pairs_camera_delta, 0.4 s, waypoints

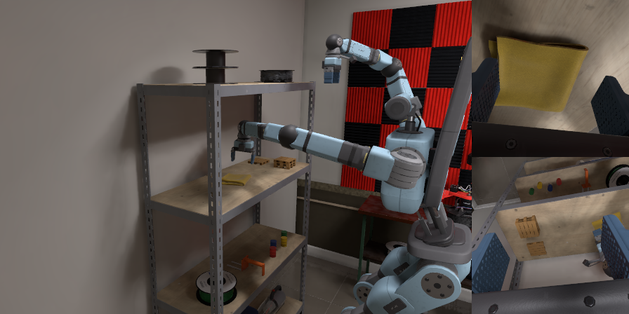R 458 -364 1590, 0 97 23, -55 19 -81, 94. L 36 15 1754, -7 96 28, 96 14 -24, 94. Camera 1621, 0 -97 -23

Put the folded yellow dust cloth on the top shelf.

R: position x=+0 y=+0 z=+0 | L: position x=-10 y=+10 z=-17 rotation rx=+2.3 ry=+14.9 rz=+4.9 grip=-40
